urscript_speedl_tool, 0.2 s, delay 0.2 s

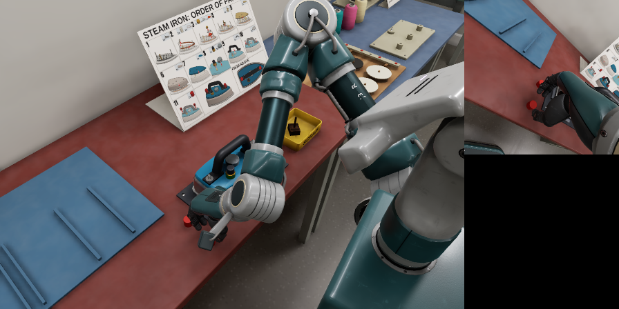R -48 656 398, 0 100 0, -75 0 66, 36, tips 15 22 124, 24 72 125, 7 73 125, -10 40 66, -21 39 59. Base. Camera 707, 0 72 69, 100 0 0

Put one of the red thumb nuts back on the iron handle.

speedl(in_tool([-0.001, 0.001, 0.008, 0.00, 0.00, 0.00]), a=5)
rq_move(160)
set_thumb([0.000, 0.000, 0.000])
set_index([0.000, 0.000, 0.000])
set_middle([0.000, 0.000, 0.000])
set_ring([0.000, 0.000, 0.000])
set_little([0.000, 0.000, 0.000])
set_base([0.000, 0.000, 0.00])
